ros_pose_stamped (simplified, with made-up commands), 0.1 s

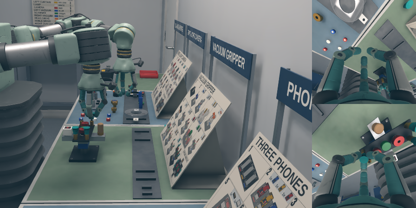R 374 98 130, -1 -2 -100, -90 -43 2, 14, tips 0 -15 146, 13 7 146, -13 7 147. L 484 326 150, 0 0 -100, 93 -36 0, 17, tips 0 17 147, 14 -8 147, -15 -8 146. Base. Camera 504 -1087 523, 8 96 -28, 100 -7 4
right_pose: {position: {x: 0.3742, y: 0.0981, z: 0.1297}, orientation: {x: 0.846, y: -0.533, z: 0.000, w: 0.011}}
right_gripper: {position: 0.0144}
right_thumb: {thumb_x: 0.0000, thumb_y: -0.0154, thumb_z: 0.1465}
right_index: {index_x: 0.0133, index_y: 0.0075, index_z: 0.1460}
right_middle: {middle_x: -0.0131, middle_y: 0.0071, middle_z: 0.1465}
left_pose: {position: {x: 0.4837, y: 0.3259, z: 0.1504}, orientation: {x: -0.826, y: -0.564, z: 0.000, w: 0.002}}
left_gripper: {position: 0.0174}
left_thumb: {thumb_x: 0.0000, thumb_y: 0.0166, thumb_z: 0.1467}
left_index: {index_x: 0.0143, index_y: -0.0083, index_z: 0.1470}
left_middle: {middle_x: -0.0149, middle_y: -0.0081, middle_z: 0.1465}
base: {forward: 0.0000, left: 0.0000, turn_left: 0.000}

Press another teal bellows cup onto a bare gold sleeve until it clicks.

right_pose: {position: {x: 0.3742, y: 0.0984, z: 0.1230}, orientation: {x: 0.846, y: -0.533, z: 0.001, w: 0.011}}
right_gripper: {position: 0.0001}
right_thumb: {thumb_x: 0.0000, thumb_y: -0.0074, thumb_z: 0.1422}
right_index: {index_x: 0.0031, index_y: 0.0017, index_z: 0.1404}
right_middle: {middle_x: -0.0020, middle_y: 0.0013, middle_z: 0.1405}
left_pose: {position: {x: 0.4836, y: 0.3258, z: 0.1505}, orientation: {x: -0.826, y: -0.564, z: 0.000, w: 0.002}}
left_gripper: {position: 0.0172}
left_thumb: {thumb_x: 0.0000, thumb_y: 0.0159, thumb_z: 0.1467}
left_index: {index_x: 0.0143, index_y: -0.0084, index_z: 0.1470}
left_middle: {middle_x: -0.0149, middle_y: -0.0083, middle_z: 0.1465}
base: {forward: 0.0001, left: 0.0000, turn_left: 0.000}
